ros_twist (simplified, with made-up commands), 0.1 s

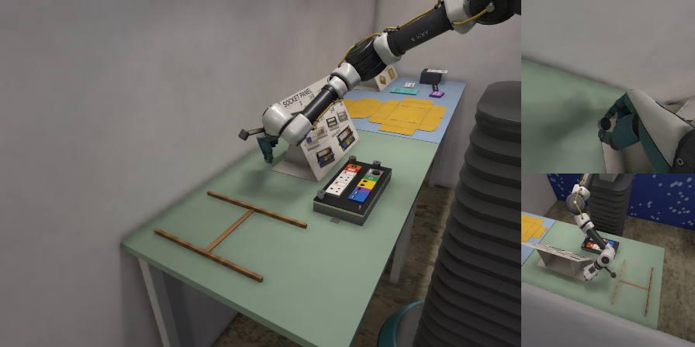R 124 -727 82, -20 -1 -98, -52 -85 12, 11, tips 15 27 124, 15 64 126, 6 44 67, -10 41 61, -22 40 55. Base. Camera 963 -96 599, -69 -54 -48, -60 80 -4

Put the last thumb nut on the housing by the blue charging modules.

twist: {linear: {x: 0.042, y: 0.082, z: 0.037}, angular: {x: 0.03, y: 0.31, z: 0.56}}
gripper: {position: 0.000}
thumb: {thumb_x: 0.000, thumb_y: 0.000, thumb_z: 0.000}
index: {index_x: 0.000, index_y: 0.000, index_z: 0.000}
middle: {middle_x: 0.000, middle_y: 0.000, middle_z: 0.000}
ring: {ring_x: 0.000, ring_y: 0.000, ring_z: 0.000}
little: {little_x: 0.000, little_y: 0.000, little_z: 0.000}
cmd_vel: {linear: {x: 0.000, y: 0.000}, angular: {z: 0.00}}
